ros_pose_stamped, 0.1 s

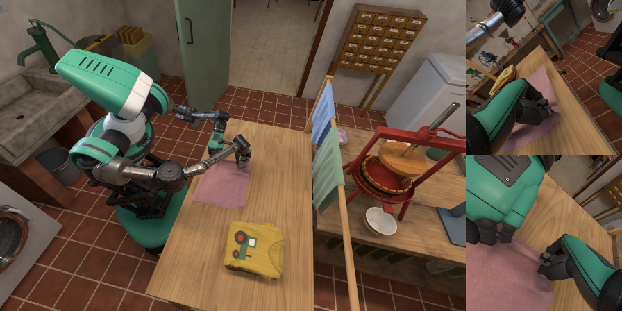R 576 108 839, -1 -21 -98, 3 98 -21, 0, tips 15 37 125, 21 53 126, 3 49 127, -13 47 121, -28 49 109. L 433 108 841, 0 -19 -98, 0 98 -19, 0, tips 14 -37 125, 21 -48 125, 3 -49 126, -13 -47 122, -28 -49 110. Base. Camera 666 -599 1732, -11 64 -76, 97 22 5
right_pose: {position: {x: 0.5760, y: 0.1079, z: 0.8388}, orientation: {x: -0.016, y: -0.994, z: 0.107, w: 0.001}}
right_gripper: {position: 0.0000}
right_thumb: {thumb_x: 0.0155, thumb_y: 0.0366, thumb_z: 0.1255}
right_index: {index_x: 0.0214, index_y: 0.0533, index_z: 0.1263}
right_middle: {middle_x: 0.0032, middle_y: 0.0493, middle_z: 0.1266}
right_ring: {ring_x: -0.0125, ring_y: 0.0467, ring_z: 0.1214}
right_little: {little_x: -0.0276, little_y: 0.0491, little_z: 0.1091}
left_pose: {position: {x: 0.4329, y: 0.1075, z: 0.8409}, orientation: {x: 0.000, y: -0.995, z: 0.095, w: 0.000}}
left_gripper: {position: 0.0000}
left_thumb: {thumb_x: 0.0141, thumb_y: -0.0373, thumb_z: 0.1250}
left_index: {index_x: 0.0211, index_y: -0.0483, index_z: 0.1250}
left_middle: {middle_x: 0.0035, middle_y: -0.0490, middle_z: 0.1256}
left_ring: {ring_x: -0.0127, ring_y: -0.0467, ring_z: 0.1220}
left_little: {little_x: -0.0279, little_y: -0.0488, little_z: 0.1095}
base: {forward: 0.0000, left: 0.0000, turn_left: 0.000}

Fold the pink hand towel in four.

right_pose: {position: {x: 0.5768, y: 0.0980, z: 0.8543}, orientation: {x: -0.016, y: -0.995, z: 0.097, w: 0.001}}
right_thumb: {thumb_x: 0.0165, thumb_y: 0.0556, thumb_z: 0.1195}
right_index: {index_x: 0.0204, index_y: 0.0443, index_z: 0.1233}
right_middle: {middle_x: 0.0042, middle_y: 0.0433, middle_z: 0.1236}
right_ring: {ring_x: -0.0125, ring_y: 0.0471, ring_z: 0.1211}
right_little: {little_x: -0.0280, little_y: 0.0496, little_z: 0.1091}
left_pose: {position: {x: 0.4328, y: 0.0958, z: 0.8574}, orientation: {x: 0.000, y: -0.996, z: 0.086, w: 0.001}}
left_thumb: {thumb_x: 0.0185, thumb_y: -0.0704, thumb_z: 0.1093}
left_index: {index_x: 0.0189, index_y: -0.0309, index_z: 0.1162}
left_middle: {middle_x: 0.0049, middle_y: -0.0394, middle_z: 0.1204}
left_ring: {ring_x: -0.0127, ring_y: -0.0474, ring_z: 0.1219}
base: {forward: -0.0001, left: 0.0001, turn_left: 0.000}
